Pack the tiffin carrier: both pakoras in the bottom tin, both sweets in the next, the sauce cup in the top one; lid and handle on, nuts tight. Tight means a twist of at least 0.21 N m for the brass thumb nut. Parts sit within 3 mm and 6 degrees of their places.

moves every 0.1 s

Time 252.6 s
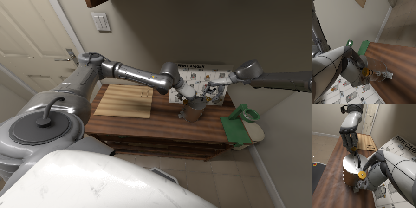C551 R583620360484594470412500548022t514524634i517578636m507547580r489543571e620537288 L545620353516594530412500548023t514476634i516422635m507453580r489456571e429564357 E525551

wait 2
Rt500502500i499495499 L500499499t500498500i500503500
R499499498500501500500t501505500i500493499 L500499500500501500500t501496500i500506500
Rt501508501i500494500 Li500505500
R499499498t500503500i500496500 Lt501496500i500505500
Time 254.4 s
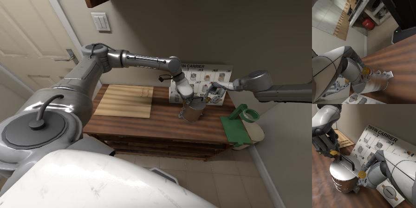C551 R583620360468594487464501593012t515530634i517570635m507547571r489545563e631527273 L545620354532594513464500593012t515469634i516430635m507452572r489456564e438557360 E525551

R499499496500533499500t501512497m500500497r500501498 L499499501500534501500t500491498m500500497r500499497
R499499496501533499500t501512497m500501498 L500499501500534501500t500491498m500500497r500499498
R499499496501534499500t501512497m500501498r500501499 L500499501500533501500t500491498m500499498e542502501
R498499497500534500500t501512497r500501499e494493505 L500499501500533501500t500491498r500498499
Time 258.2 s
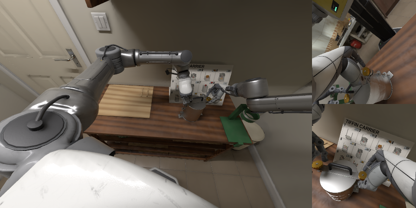C551 R583620360467594498495500600022t514524634i516578635m507546579r489543571e633522270 L545620354533594503495499600022t514476634i517422636m506454578r489457570e447558360 E525551

R499498502500454501500 L499499497500454499500m500499502r500500502
R498497502500454501500e477515532 L500499497500455498500
R497497503500455501500e481533530 L501499496500456498500
R498500501499457500500e481545530 L502498494500457498500m500500501e479517494
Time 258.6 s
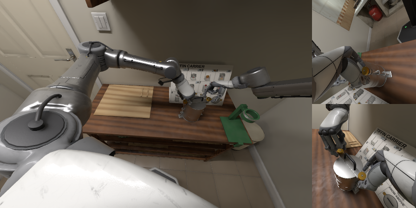C551 R583619360473594480440500580022t514524634i516578635m507547580r489543571e625527281 L545620354525594521441498580022t514476634i517422636m507453579r489457571e434553359 E525551

R499500500499463500500e479544528 L502498494500463498500e486534493
R499500499499478500500 L501498497501478497500
hold
R499498498 L500499498501499499500
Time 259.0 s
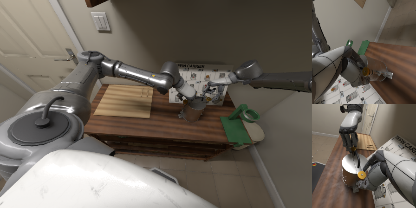C551 R583620360484594470413500548022t514524634i516578635m507547580r489543571e620537288 L545619353516594530413500549022t514476634i517422636m507453580r489457571e429562357 E525551

hold
hold
hold
Rt500502500i500498500 Lt500498500i499503500
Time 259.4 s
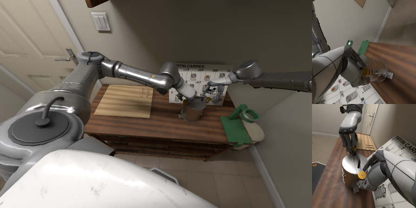C551 R583620360484594470413500549022t514524634i516578635m507547580r489543571e620537288 L545620353516594530413500549022t514476634i517422636m507453580r489457571e429562357 E525551

R500499498t501505500i500495500 Lt501496500i500506500
R500499497i500491500 L500500499
R500499497500500501500t501504500i500496500 L500500499499500500500t501496500i500507499
Rt501504500i500495500 Lt501497500
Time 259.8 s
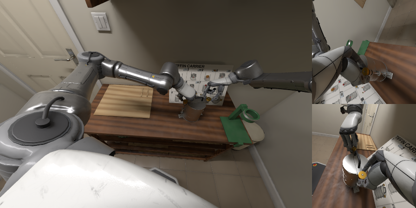C551 R583620360483594470413500549014t515528634i516571635m507547580r489543571e620537288 L545620353516594530413500549015t515472634i517428636m507453580r489457571e429563357 E525551

R499500499500501500500 L500499499500501500500t501497500i500504500
R499500499500502500500t500499500i500499500 Li500503499
R500499498500503500500t500504499i500496499 L499499499500503499500t500493498i501507498m500500497r500500497
R500499498500507500500t501509498i501492498m500500497r500501497 L499499500500507499500t501490497i502510497
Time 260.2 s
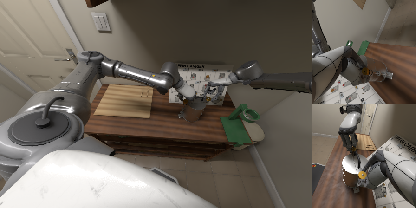C551 R583620360482594470414500551013t515529634i517571636m507547580r489543571e621537287 L545620353517594529414500551013t515471634i517430635m507453580r489457571e429562357 E525551

R500499498500513500500t501512497i501489497r500500497 L499499500500513500500t500490497m500500496r500500497
R501499498500522500500t501511497m500500496r500500497 L499499500500522501500t500490498i501511497m500500497r500500497
R501499497500529500500t501512497i501490497m500500497r500500497 L499499501500529501500t501491498m500500497r500500497
R502499496500533500500t501512497m500500497r500500497 L499499501500532500500t500490498m500500497r500500497
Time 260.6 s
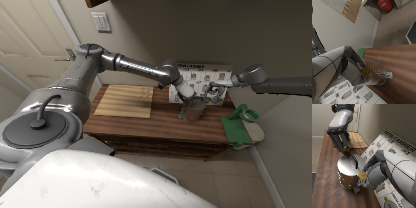C551 R583620360475594476432500573012t515530634i516569635m507547576r489544567e627532280 L545620354525594523432500573012t515470634i516431635m507453575r489457567e432554359 E525551

R501499496500534500500t501512497m500500497r500500497 L499499501500534500500t500491498m500500497r500500497
R501499497500534499500t501512497m500500497r500501497 L499498501500534500500t500491498m500500497r500499497
R500499497500534499500t501511497i502489497m500500497r500501497 L499498501499534500500t500491498m500500497r500499497
R500499496501534500500t501511497m500500497r500501497 L499499501500534501500t500491498m500500497
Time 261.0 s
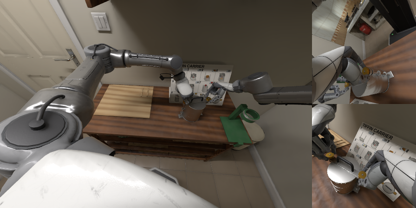C551 R583620360467594490475501597012t515530634i516569635m507547572r489544563e632525272 L545620354534594509475500597012t515470634i516431635m507453571r489456563e440557360 E525551

R499499496501533500500t501512497m500500497 L500499501500534501500t500491498m500500497r500499498
R499499496500533499500t501512497m500501497r500501498 L500498501500534501500t500491498m500499498
R498499497500534499500t501512497e492490506 L500499501500534501500t500491498m500499498r500499499e541500498
R498499497500534499500t501512497m500502499r500502499e496501506 L500499501501534501500t500491498m500499499r500498499
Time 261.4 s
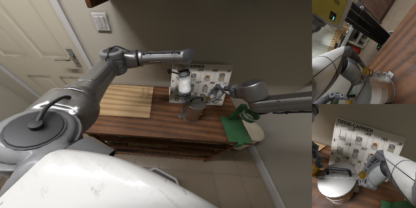C551 R583620359466594508524500597012t515530634i517569635m507548568r489545561e632520270 L545620354534594491524501597012t515470634i516431635m507452568r489455561e455559360 E525551

R498499497500533499500t501512497e499514507 L501499501501533501500t500491498
R497499497499533499500t501512497e498520510 L502499501501533501500t500491498
R497499496499532499500t501512497 L502498501501532501500t500491498
R497499497500520499500t501512497 L501499500501521501500t500491498
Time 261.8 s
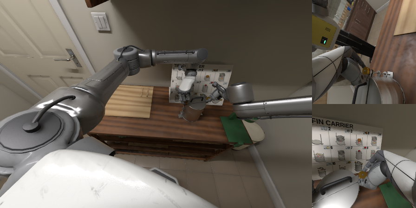C551 R583620359473594522566501575012t515531634i517569635m507549568r489547560e631525273 L545620354526594477565500576012t515469634i516430635m507452568r489453560e470558358 E525551

Rt501511497 Lt500492498
R498499499500501499500t500511498 Lt500492498
Rt500511498 Lt499492498
Rt500510498 Lt499492498
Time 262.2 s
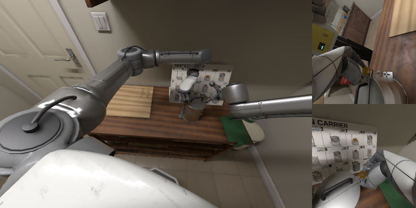C551 R583620359475594524570500571012t515531634i517570635m507549568r489547560e630526274 L545620354524594476571500571012t515469634i516430635m507452568r489453560e472558358 E525551

Rt500510497 L499499499500500500500t499492498
Rt500510497 Lt499492498
Rt500510497 Lt499492498
Rt500507498i500493498 Lt499494499i501509498
Rt500502500i500498500 Lt500498499i501503499
Rt500499500i501500500 Lt500501500i500499500
Ri501500500
R499499500500499500500t500499500i500500499 L499499499500499500500t500501500i500499500
R500499500t500499500i500501500 L499499499500498500500t500501500i500499500
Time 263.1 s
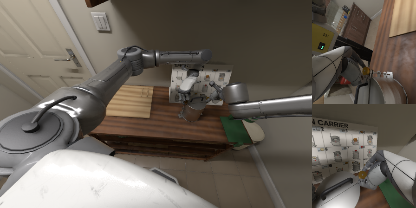C551 R583620359475594524570500572015t515530634i517572635m507549568r489547560e630525275 L545620354524594476570500571015t515471634i516429635m507452568r489453560e472558358 E525551

R500499500500497500500t500497500i500503500 L499499499500497500500t500503500i500497500
R501499499500492500500t499494500i500506500m500499503r500499503 L499499499500492500500t499505500i500495500m500501504r500502503
R501500500500484500500t499495500m500498507r500497506 L499499498500484500500i500495500m500501506r500503507
R501500501500472500500m500498508r500497507e510500486 L498499497500472500500m500500506r500503507e473501504
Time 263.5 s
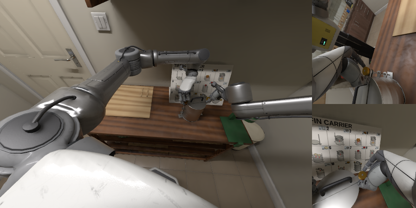C551 R583620359473594521564501577020t514525634i517576635m507548570r489546562e632526272 L545620354526594478564501577020t515474634i516425635m507452570r489454562e469559358 E525551

R500499502500460501500m500499508r500498507 L497499497500460499500m500500507r500502507
R500498502501454501500r500499505 L497499497500454499500m500500506e449500504
R500497502501453501500m500500503 L497498496500453499500m500501504r500500503
R500498502500454501500m500500502 L498499496499454499500m500500502
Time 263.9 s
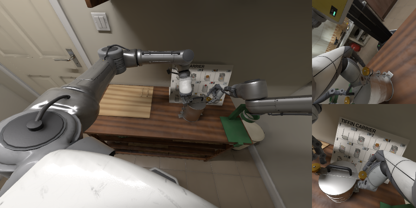C551 R583620360466594500503501600023t514524634i517578635m507547579r489543570e634523269 L545620354533594500503499600022t514476634i516422635m507453578r489457570e449558360 E525551

R500498503500454501500r500500501e478497527 L499499497500454499500m500500502r500500501e456493497
R499497503501454501500 L499499497500454499500
R498498502500454501500e479525531 L500499496500455499500
R497499501500456501500e481539530 L501499495500457498500e478502496
